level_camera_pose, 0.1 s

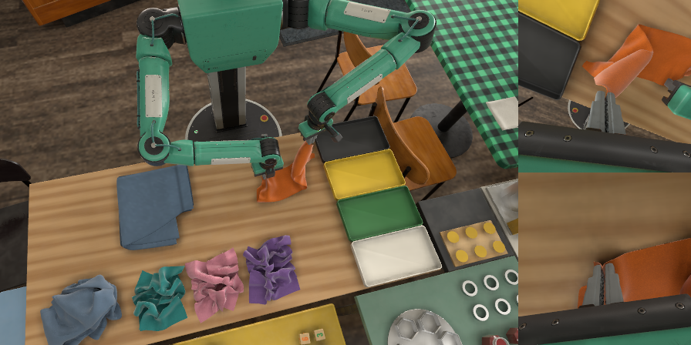R 69 1266 555, 0 100 0, 95 0 31, 4. L 225 1121 635, 0 100 0, -87 -1 -49, 2. Base. Camera 1293, 3 91 41, 100 -3 0
R517816389500600500595500531004 L556780409500600500413499451002 B500500500

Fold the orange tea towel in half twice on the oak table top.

R517819389500600500595500531004
